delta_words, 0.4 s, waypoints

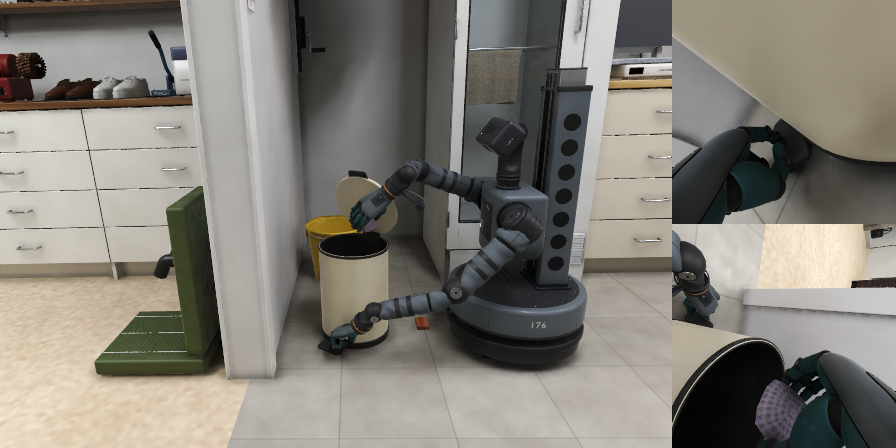R 88 460 1451, -25 72 65, -79 24 -56, 59, tips 15 10 124, 21 83 126, 4 84 126, -13 83 122, -28 80 109. L -3 878 1331, -11 99 -3, 82 7 -57, 0, tips 33 -78 94, 29 -109 122, 5 -41 64, -10 -38 59, -22 -37 55. Camera 898, -1 30 95, 100 3 0

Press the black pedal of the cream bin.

R left 40 up 9 away 32 tipaway 7 cw 1 tipleft 3 close 15t500506500i500497500m500499500r500499500l500500500 L right 5 down 6 near 2 tipnear 1 tipright 1t500500500i500506502m500500500r500500501l500500501
